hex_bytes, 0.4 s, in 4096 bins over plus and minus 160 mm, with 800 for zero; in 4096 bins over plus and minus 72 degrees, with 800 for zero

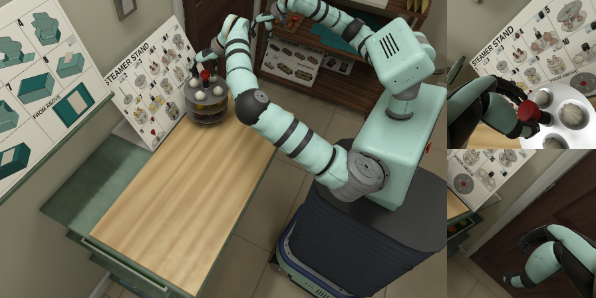R 155 769 1112, 0 100 0, -88 0 47, 43, tips 13 12 104, 20 67 105, 5 68 106. L -54 737 853, 1 100 1, 100 -1 1, 39, tips 13 -14 104, 20 -65 105, 6 -65 105. Base. Camera 1795, 1 81 59, 100 -1 0

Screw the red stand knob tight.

7F480080480080080076480080080080080080080080080080D7FB7F580B8054B39AA7FB7C87FA7F48357FA8008297FB800800800
